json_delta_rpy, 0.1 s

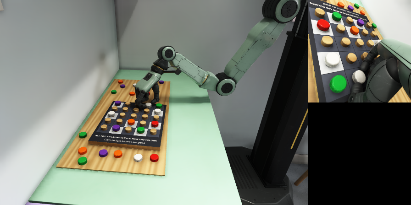R 664 108 28, 0 0 -100, 81 58 0, 18, tips 23 30 128, 23 82 130, 8 52 85, -13 49 75. Base. Camera 673 979 527, -4 -87 -48, -100 4 1

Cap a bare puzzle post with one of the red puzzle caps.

{"arm": {"position": {"x": -0.1, "y": -1.0, "z": 5.6}, "grip": 0.17, "thumb": {"thumb_x": 0.0, "thumb_y": -1.0, "thumb_z": 0.0}}}
